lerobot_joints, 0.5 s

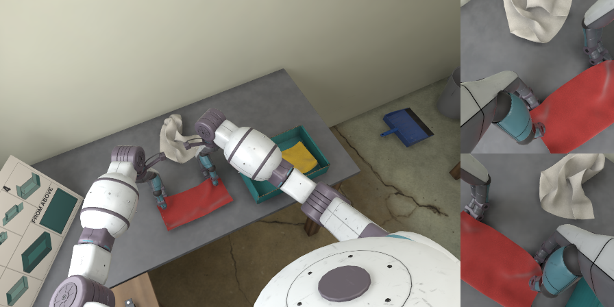R joints 61 14 -30 75 37 -106 30, 714 -89 774, -68 11 -73, 74 3 -68, 17, tips 21 39 153, 30 77 155, 6 76 154. L joints 81 27 -70 70 70 -87 30, 730 108 774, -69 2 -73, -71 17 68, 17, tips 21 -39 153, 30 -77 155, 6 -76 154. Torso joints 482. Base. Camera 112 144 2007, 46 -24 -85, -51 -86 -4
{"right_j1.pos": 61.2, "right_j2.pos": 13.6, "right_j3.pos": -30.1, "right_j4.pos": 75.2, "right_j5.pos": 37.3, "right_j6.pos": -105.9, "right_j7.pos": 29.8, "right_grip.pos": 14, "right_thumb_x.pos": 21.0, "right_thumb_y.pos": 39.1, "right_thumb_z.pos": 153.1, "right_index_x.pos": 29.6, "right_index_y.pos": 76.9, "right_index_z.pos": 155.0, "right_middle_x.pos": 5.9, "right_middle_y.pos": 76.2, "right_middle_z.pos": 154.1, "left_j1.pos": 81.3, "left_j2.pos": 26.7, "left_j3.pos": -69.6, "left_j4.pos": 69.9, "left_j5.pos": 70.4, "left_j6.pos": -87.3, "left_j7.pos": 30.5, "left_grip.pos": 14, "left_thumb_x.pos": 21.2, "left_thumb_y.pos": -39.2, "left_thumb_z.pos": 152.9, "left_index_x.pos": 29.9, "left_index_y.pos": -76.9, "left_index_z.pos": 154.6, "left_middle_x.pos": 6.3, "left_middle_y.pos": -76.2, "left_middle_z.pos": 153.8, "t1.pos": 481.6, "forward.pos": 0.0, "left.pos": 0.0, "turn_left.pos": 0.0}

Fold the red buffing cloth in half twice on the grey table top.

{"right_j1.pos": 61.9, "right_j2.pos": 13.4, "right_j3.pos": -30.1, "right_j4.pos": 74.0, "right_j5.pos": 37.4, "right_j6.pos": -106.0, "right_j7.pos": 29.4, "right_grip.pos": 21, "right_thumb_x.pos": 21.4, "right_thumb_y.pos": 35.4, "right_thumb_z.pos": 153.1, "right_index_x.pos": 29.7, "right_index_y.pos": 80.3, "right_index_z.pos": 155.0, "right_middle_x.pos": 5.1, "right_middle_y.pos": 83.9, "right_middle_z.pos": 155.3, "left_j1.pos": 81.6, "left_j2.pos": 26.5, "left_j3.pos": -69.5, "left_j4.pos": 69.3, "left_j5.pos": 70.3, "left_j6.pos": -87.2, "left_j7.pos": 29.9, "left_grip.pos": 22, "left_thumb_x.pos": 21.1, "left_thumb_y.pos": -34.8, "left_thumb_z.pos": 152.9, "left_index_x.pos": 29.9, "left_index_y.pos": -80.6, "left_index_z.pos": 154.6, "left_middle_x.pos": 5.9, "left_middle_y.pos": -86.6, "left_middle_z.pos": 155.9, "t1.pos": 481.4, "forward.pos": -0.1, "left.pos": 0.0, "turn_left.pos": 0.0}
